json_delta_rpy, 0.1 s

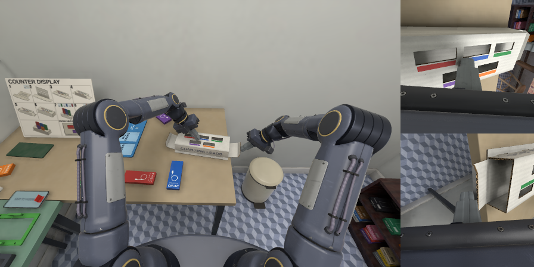R 551 -191 824, 8 60 -80, 10 79 61, 0. L 583 33 867, -7 -52 -85, -12 -84 53, 0. Base. Head 2 47. Camera 53 2 1466, 68 2 -73, 3 -100 0

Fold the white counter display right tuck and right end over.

{"right": {"position": {"x": 0.5, "y": 2.0, "z": 3.3}, "rotation": {"roll": -1.0, "pitch": 0.1, "yaw": -0.5}}}
